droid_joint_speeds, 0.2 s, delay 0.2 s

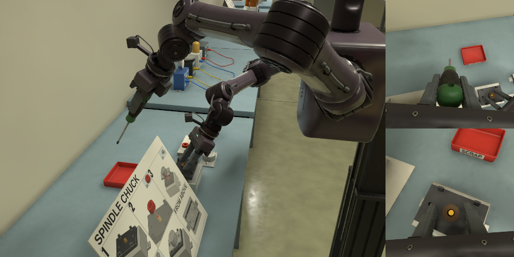R joints 50 34 -74 110 -52 -53 -74, 483 1 87, 52 26 -81, 46 -89 0, 44. L joints 143 49 -127 112 -59 9 -42, 561 197 375, 52 -14 -84, -26 -96 0, 31. Torso joints 781. Base. Camera 240 1005 741, 19 -87 -45, -98 -21 0

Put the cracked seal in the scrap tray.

[0.00, 0.00, 0.00, 0.00, 0.00, 0.00, 0.00, 0.79, 0.00, 0.00, 0.00, 0.00, 0.00, 0.00, 0.00, 1.00, 0.000, 0.000, 0.000, 0.00]
